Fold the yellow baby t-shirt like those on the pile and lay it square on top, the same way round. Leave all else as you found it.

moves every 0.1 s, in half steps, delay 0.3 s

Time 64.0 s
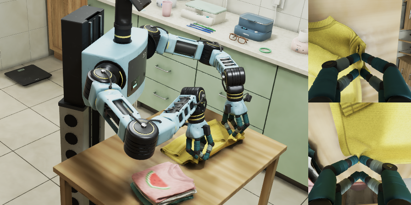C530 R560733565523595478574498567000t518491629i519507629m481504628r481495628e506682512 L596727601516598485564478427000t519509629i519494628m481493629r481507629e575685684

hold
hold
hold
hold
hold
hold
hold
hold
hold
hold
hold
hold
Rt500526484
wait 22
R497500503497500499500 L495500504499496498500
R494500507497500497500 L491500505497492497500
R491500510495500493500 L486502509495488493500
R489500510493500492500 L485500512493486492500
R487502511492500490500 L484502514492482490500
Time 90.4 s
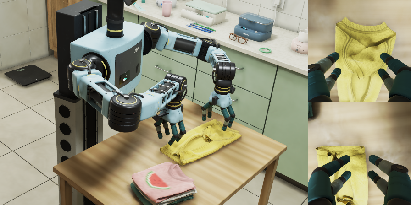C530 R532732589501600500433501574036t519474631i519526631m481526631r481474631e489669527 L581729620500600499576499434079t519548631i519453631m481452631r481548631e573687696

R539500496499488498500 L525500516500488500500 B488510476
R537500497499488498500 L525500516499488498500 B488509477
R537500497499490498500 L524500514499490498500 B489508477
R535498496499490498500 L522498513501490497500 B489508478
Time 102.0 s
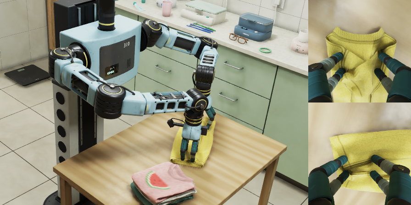C530 R551741579501600499522501597045t518469631i519530632m481530631r481470631e480676554 L564740633501600500598499481066t519543631i519461632m481462631r481540632e572691709

R508502497500478500500 L463502503500478500500
R508502497500476500500 L460502502501476502500m500501500
R506500498500476500500 L460500500501476502500t500498500r500498500
R506500498499474498500 L457500499501474502500
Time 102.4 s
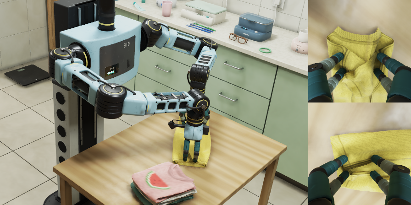C530 R552741579502600499510501599045t519469631i519530631m481530631r481470631e481677554 L559740634501600500600499493062t519540631i519462631m481463631r481538632e572692709

R506500498499474498500r500499500 L456500497500474500500m500501500
R506502500500474500500t500501500 L454502496500474500500r500498500
R506502500500474500500 L453502494500474500500
R507500502500472500500 L452500492500472500500t500499500
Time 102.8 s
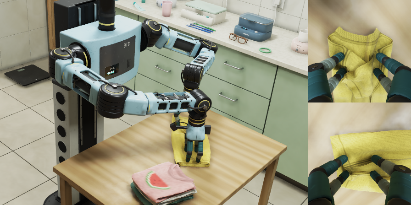C530 R554741578502600499495501600045t519469631i519530631m481530631r481470631e482677555 L552740634501600500600499508060t519539631i519463631m481464631r481538632e572693707

R507500502499472498500t499500500r500501500 L452500490500472500500
R507502502500472500500 L453500487500472500500
R504502501500472500500t499499500 L452502486501472502500m500501500r500498500
R503500503500472500500t500499500 L452502486501472502500
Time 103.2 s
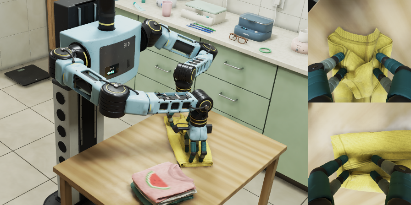C530 R555741578502600499479501598044t519470631i519531631m481530631r481469631e483677557 L545740633501600500597499523059t519539631i519463631m481464631r481537632e571696703

R503500503499472498500r500499500 L451502484500472500500t500499500
R502502506499472498500 L453500483500474500500i500501500
R501502504500474500500i500500501 L455500480500474500500
R501500504500474500500t500499500 L456502480500474500500
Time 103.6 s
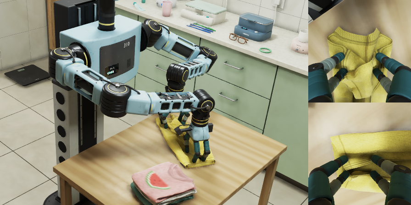C530 R557741578502600499464501593045t518470631i519531631m481530631r481470631e484677558 L537740631501600500592499539059t519538631i519463631m481465631r481537632e570699697

R501500504500474500500r500501500 L456502480500474500500t500499500r500498499
R500502506500476500500 L458500479500476500500
R498502507500476500500i500499500 L460500478500478500500
R498502505500478500500 L463500480500478500500t500499500m500501500
